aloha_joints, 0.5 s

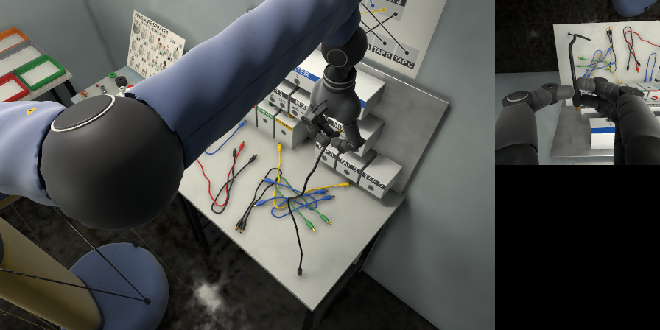R joints 139 63 -142 93 -80 18 22, 718 -656 1322, 5 0 -100, -1 100 0, 5, tips 0 -17 158, 15 7 161, -15 15 161. Torso joints 925. Base. Camera 254 -970 1961, 35 49 -80, 76 -64 -6
[2.428, 1.103, -2.476, 1.623, -1.395, 0.320, 0.385, 0.03, 0.000, -0.017, 0.158, 0.015, 0.007, 0.161, -0.015, 0.015, 0.161, 0.925, 0.000, 0.000, 0.000]

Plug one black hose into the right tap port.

[2.281, 1.121, -2.421, 1.587, -1.308, 0.253, 0.378, 0.00, 0.000, -0.006, 0.152, 0.015, -0.003, 0.155, -0.015, 0.003, 0.155, 0.925, 0.000, 0.000, 0.000]
